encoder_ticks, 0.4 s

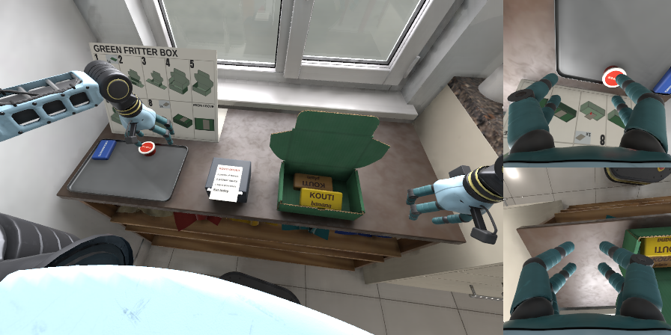R joints 40 75 -41 122 77 -92 -54, 409 -313 872, 9 1 -100, -10 99 0, 34, tips 18 -25 131, 19 25 131, -19 25 131, -19 -25 131. L joints 93 87 -103 108 81 -73 -46, 442 439 846, 17 5 -98, -37 93 -1, 80, tips 18 48 131, 19 -48 131, -19 -50 132, -19 47 132. Torso joints 631. Base. Head 17 56. Camera 120 21 1319, 53 16 -83, 29 -96 0
2505,2900,1578,3441,2926,1002,1429,34,18,-25,131,19,25,131,-19,25,131,-19,-25,131,3105,3036,879,3271,2965,1223,1526,80,18,48,131,19,-48,131,-19,-50,132,-19,47,132,631,0,0,2048,2243,2686

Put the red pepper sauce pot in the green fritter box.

2505,2900,1578,3441,2926,1001,1429,34,18,-25,131,19,25,131,-19,25,131,-19,-25,131,3085,3044,897,3132,3001,1238,1400,64,18,39,131,19,-39,131,-19,-41,131,-19,39,131,632,0,0,2048,2242,2686
